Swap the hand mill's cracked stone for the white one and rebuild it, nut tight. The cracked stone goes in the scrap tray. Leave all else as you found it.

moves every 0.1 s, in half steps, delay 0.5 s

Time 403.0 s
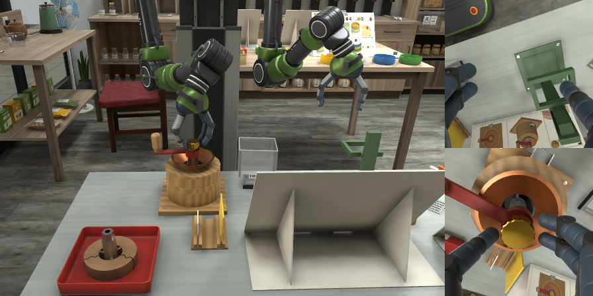C525 R479605489500600500582500558043t500469645i512529647m488529646e445578564 L587586519499600500594501466092t500555646i512446647m488446647e542580589

R497498501497392498500
R499498502497414498500
R499500502497446498500
hold
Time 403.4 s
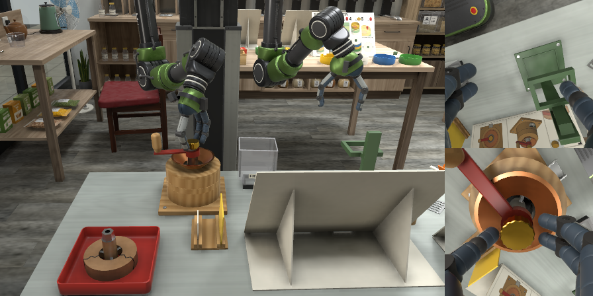C525 R479605489500600501545499589043t500469645i512529647m488529646e441579569 L587586520499600500594501466092t500555646i512446647m488446647e542580589

hold
hold
hold
Rt500504500i500495500m500496500
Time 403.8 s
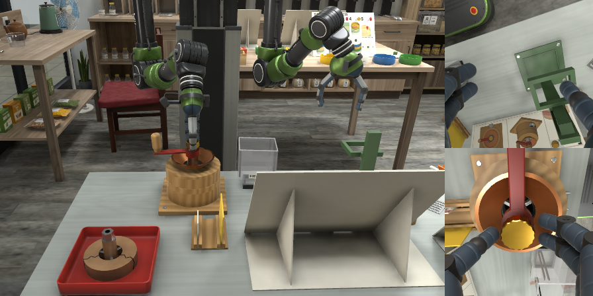C525 R479605489500600500486500599043t500469645i512529647m488529646e436580575 L587586520499600500594501466092t500555646i512446647m488446647e542580589

Rt500505500
Rt500505500i500495500m500495500
Rt500505500i500495500m500496500
Rt500499500i500495500m500496500
Rt500499500i500495500m500496500
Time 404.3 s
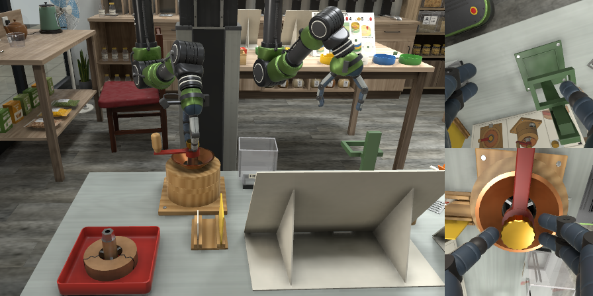C525 R479605489501600500479500598043t500470645i512529647m488529646e435580577 L587586519499600500594501466092t500555646i512446647m488446647e542580589

Ri500494500m500496500
Ri500500499m500496501
R500498500500502500500m500496500
R500498500500512500500t500501500i500498500m500499500
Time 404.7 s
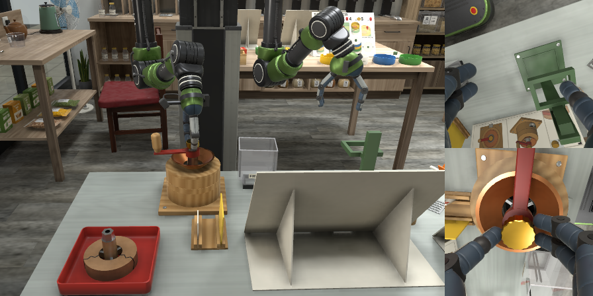C525 R479605489501600500479500598032t500474646i512523647m488524646e435580577 L587586519499600500594501466092t500555646i512446647m488446647e542580589

R500498500500524500500t500507498i500492498m500496498
R500498500500540500500t500512497i500489498m500492497
R500500500500554500500t500510497i500491497m500492497
R499498502500564500500t500510497i500490497m500491497
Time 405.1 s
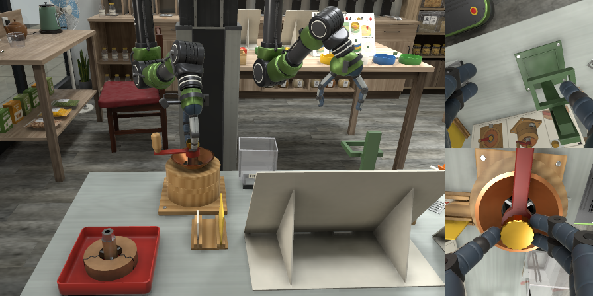C525 R479605489501600500479500598031t500472646i512521647m488520647e435580577 L587586520499600500594501466092t500555646i512446647m488446647e542580589

R499498502500568500500t500511497i500489497m500490497
R499498502500570500500t500512496
R500498500500570500500t500513496i500489496
R499498502500572500500m500490497
